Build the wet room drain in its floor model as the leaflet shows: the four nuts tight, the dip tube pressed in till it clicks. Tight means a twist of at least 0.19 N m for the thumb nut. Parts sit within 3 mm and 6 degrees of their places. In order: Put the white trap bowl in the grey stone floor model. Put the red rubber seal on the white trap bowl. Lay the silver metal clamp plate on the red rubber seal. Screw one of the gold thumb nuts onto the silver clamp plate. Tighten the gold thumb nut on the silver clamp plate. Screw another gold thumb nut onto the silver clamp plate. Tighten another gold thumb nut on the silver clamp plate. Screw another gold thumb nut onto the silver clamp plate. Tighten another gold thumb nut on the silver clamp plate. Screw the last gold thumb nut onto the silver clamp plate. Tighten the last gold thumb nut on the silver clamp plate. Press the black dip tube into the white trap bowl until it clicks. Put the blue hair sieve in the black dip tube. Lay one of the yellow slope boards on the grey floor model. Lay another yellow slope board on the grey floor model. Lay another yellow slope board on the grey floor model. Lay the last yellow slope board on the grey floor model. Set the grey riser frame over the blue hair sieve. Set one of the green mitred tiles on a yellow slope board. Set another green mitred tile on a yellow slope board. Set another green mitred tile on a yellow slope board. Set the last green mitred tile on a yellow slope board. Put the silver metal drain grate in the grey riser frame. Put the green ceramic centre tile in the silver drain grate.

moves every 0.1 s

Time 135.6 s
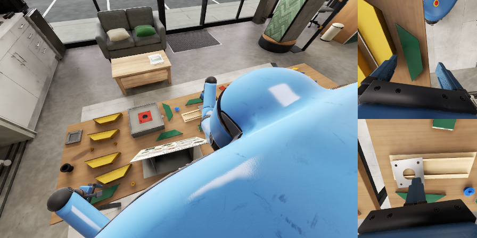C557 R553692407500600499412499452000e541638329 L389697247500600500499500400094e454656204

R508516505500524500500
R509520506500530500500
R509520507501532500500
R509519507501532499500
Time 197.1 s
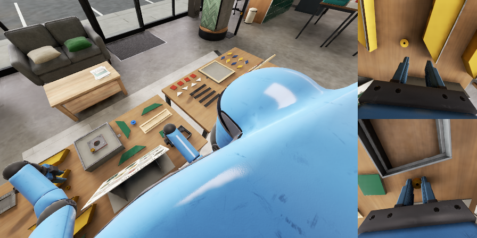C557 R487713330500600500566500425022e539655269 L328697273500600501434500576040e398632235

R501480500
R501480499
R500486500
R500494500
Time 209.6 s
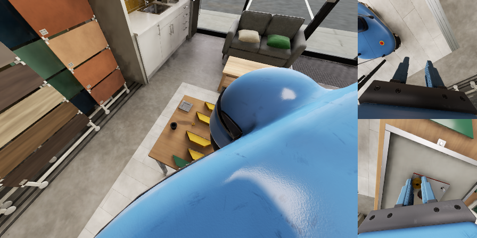C557 R650696359500600500508500400022e585629314 L390710155500600500405500468040e452656206

hold
hold
hold
R499506500500522500500
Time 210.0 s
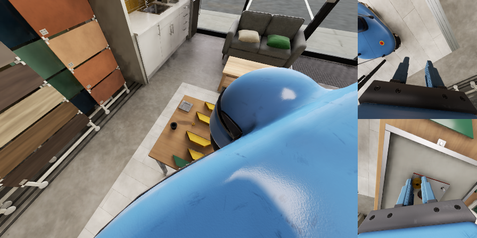C557 R650696359500600500503500400022e586629314 L391710155500600500405500468040e452656206

R499506500500543500500
R499506500500550500500
R499506500500552500500
R499506500500552500500
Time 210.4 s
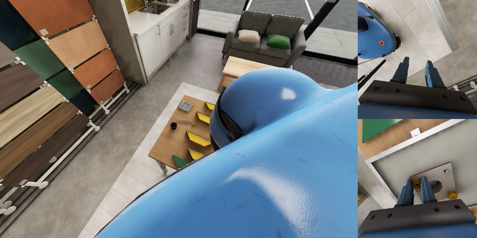C557 R650696360500600500433500426022e585629314 L390710155500600500405500468040e452656206

R499506500500551500500
R499506500500551500500
R499506500500552500500
R499506500500552501500
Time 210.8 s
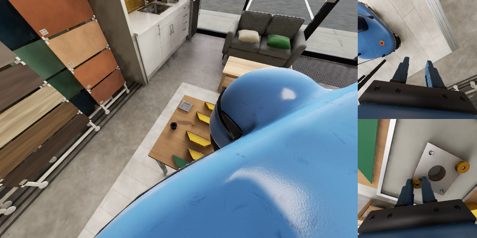C557 R650696360500600500400500494022e585629314 L390710155500600500405500468040e452656206

R499506500500552501500
R499506499499552500500
R499506500499551501500
R499506500500551501500
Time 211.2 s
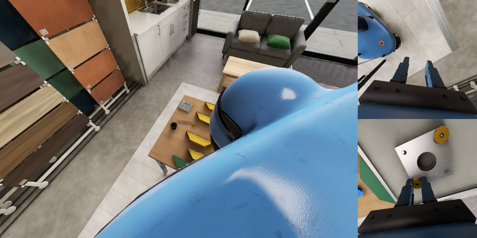C557 R650696360499600500419500559022e586629314 L390710155500600500405500468040e452656206

R499506500500552500500
R499506500500552500500
R498506500500551500500
R498506500500551500500
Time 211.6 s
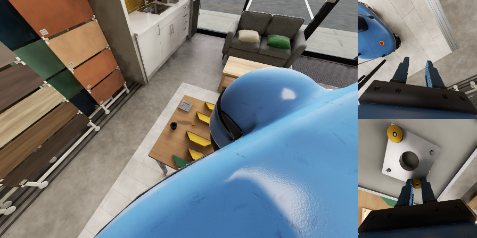C557 R650696360500600500494500600022e585629314 L390710155500600500405500468040e452656206

R498506500500552500500
R498506500500551501500
R498506500500551501500
R498506500500552500500
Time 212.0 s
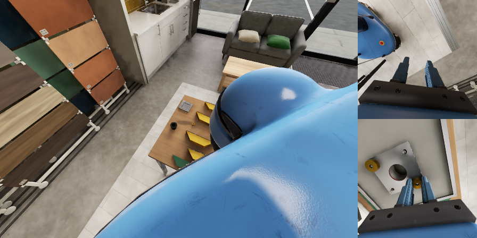C557 R650696360500600500566500575022e585629314 L390710155500600500405500468040e452656206

R498506500500552500500
R498506500500551501500
R498506500500551501500
R498506500500552500500
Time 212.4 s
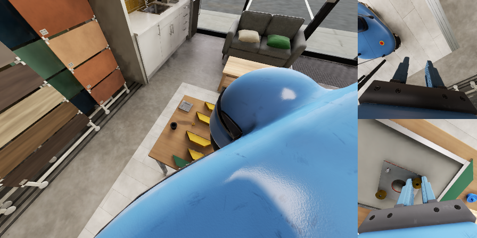C557 R650696359500600501600500506022e585629314 L390710155500600500405500468040e452656206

R499506501500552500500
R499506501500551501500
R499506501500548501514
R499506500500530500512
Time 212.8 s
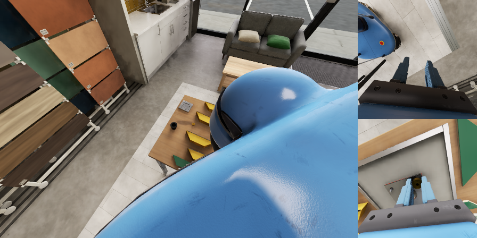C557 R650696360500600500582500443022e586629314 L391710155500600500405500468040e452656206

R499505500500510500500
R499505500500502501500
hold
R500504500
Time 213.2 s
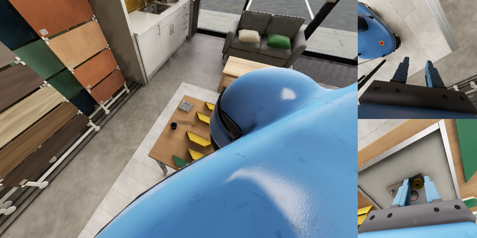C557 R650697359500600500577500436034e585629313 L390710155500600500405500468040e452656206

R500504500500496500500
R500503500500477500500
R500503500500457500500
R500504500500449500500
